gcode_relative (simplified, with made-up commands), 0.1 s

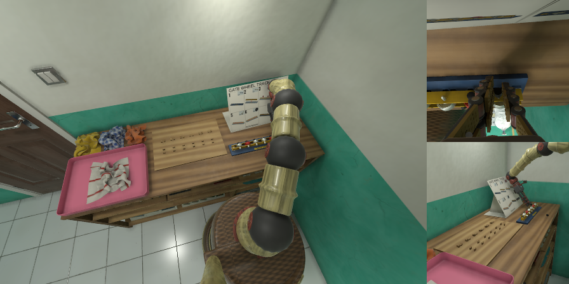R 559 -394 52, -60 -1 -80, 2 -100 1, 14. Base. Camera 47 169 934, 50 -13 -86, -25 -97 0

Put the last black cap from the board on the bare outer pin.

G91 G1 X-1.4 Y-0.2 Z0.0 A0.0 B0.0 C0.0 S10.0
